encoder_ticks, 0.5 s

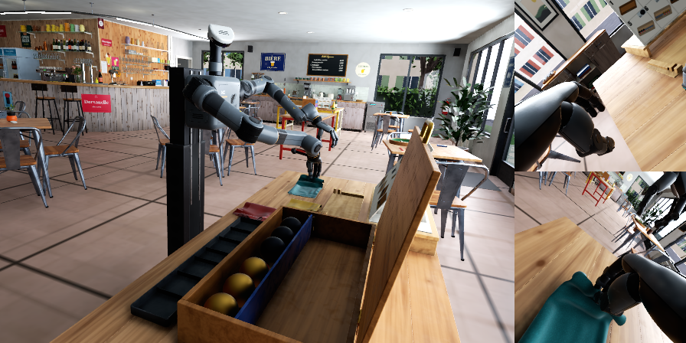R joints 60 19 -72 77 81 -44 -28, 533 159 51, 1 7 -100, 4 100 7, 0, tips 17 44 121, 24 58 124, 6 57 124, -13 52 120. L joints 31 102 -57 120 45 -25 58, 560 379 187, 13 -1 -99, -99 11 -13, 49, tips 17 -14 124, 27 -79 125, 6 -80 125, -16 -80 121. Torso joints 681. Base. Camera 849 -1445 495, -35 90 -26, 93 37 6
2733,2259,1228,2926,2971,1550,1731,0,17,44,121,24,58,124,6,57,124,-13,52,120,2404,3206,1399,3416,2561,1758,2703,49,17,-14,124,27,-79,125,6,-80,125,-16,-80,121,681,0,0,2048

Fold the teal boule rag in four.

2731,2268,1234,2935,2977,1550,1726,0,21,71,106,23,38,116,6,48,119,-13,52,120,2404,3206,1399,3416,2561,1758,2703,49,17,-14,124,26,-80,125,6,-79,125,-15,-80,121,681,0,0,2048
